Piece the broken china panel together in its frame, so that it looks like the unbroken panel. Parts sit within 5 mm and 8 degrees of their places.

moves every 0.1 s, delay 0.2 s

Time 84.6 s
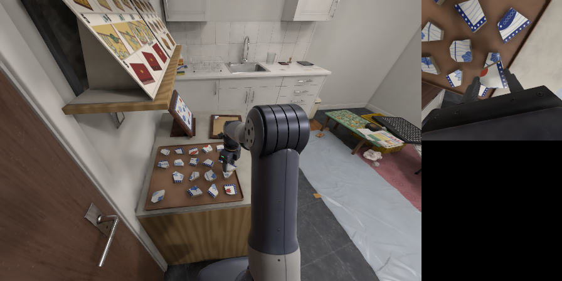C539 R525651378500600500566500575055e532544309

hold
hold
B500498500
B500489500
B501476501
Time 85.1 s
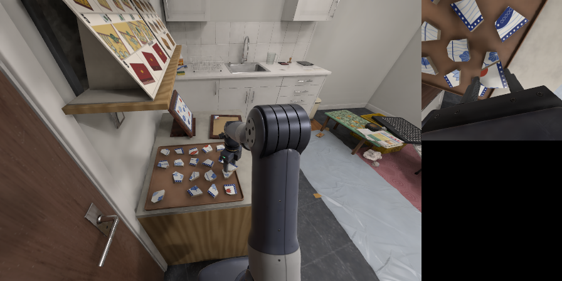C539 R525651378501600500567499574055e532544309

B501464501
B502454501
R501499499500500501500 B502446502
B502440502
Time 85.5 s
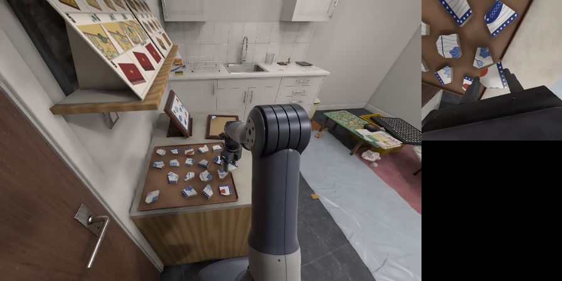C539 R526651378501600500567499574055e535544309

B502437502
B502439501
B502443501
B501448502
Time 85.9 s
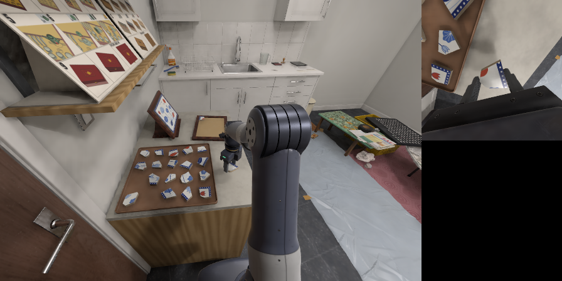C539 R525651378500600500567500574055e535544309

B501456502
B501468501
B501481500
B500492500
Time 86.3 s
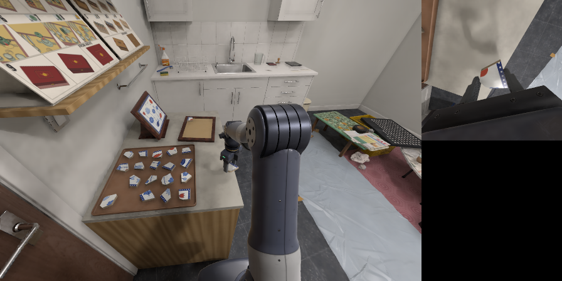C539 R525651378499600500567500575055e533544309

B500497504
B500494510
B500489517
B500485524
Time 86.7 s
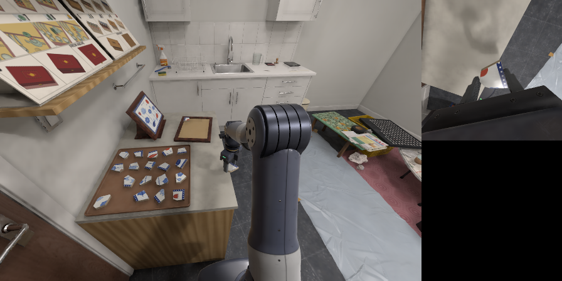C539 R525651378500600500567500575055e533544309

B501481530
B501477536
B501473542
B501470548
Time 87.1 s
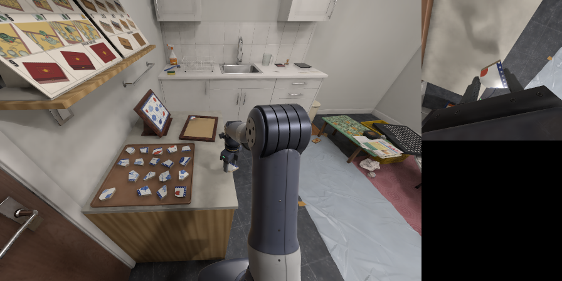C539 R525651378500600500567500575055e533544309

B502467553
B502463558
B502459564
B502457568
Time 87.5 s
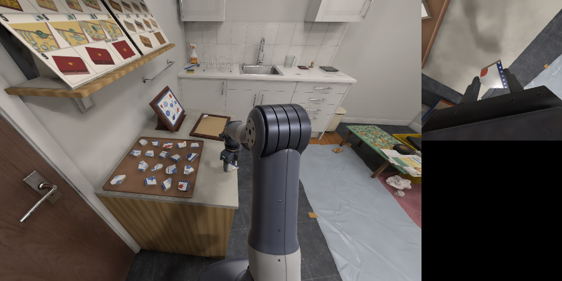C539 R525651378500600500567500575055e533544309

B503455571
B504452576
B504451577
B504449580
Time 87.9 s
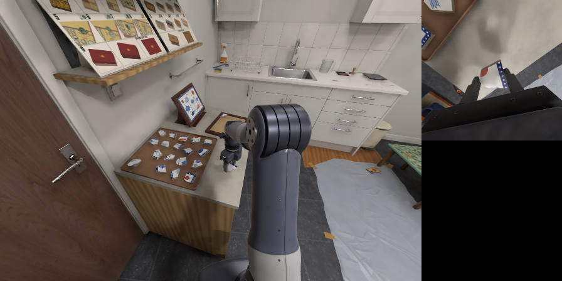C539 R525651378500600500567500575055e533544309

B503448581
B503448582
B504448582
B505448582
